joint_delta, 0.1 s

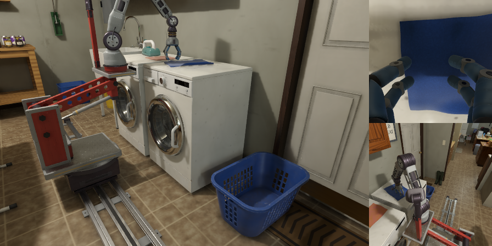R joints 23 16 126 0 39 -5, 687 -165 897, -1 1 -100, 95 -31 -1, 56, tips 18 -36 146, 18 36 146, -18 36 147, -18 -36 147. Torso joints 345. Base. Camera -329 -1639 1122, 56 73 -39, 79 -61 0

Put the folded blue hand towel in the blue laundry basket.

R500508503500488500501t500500500i500500500m500500500r500500500
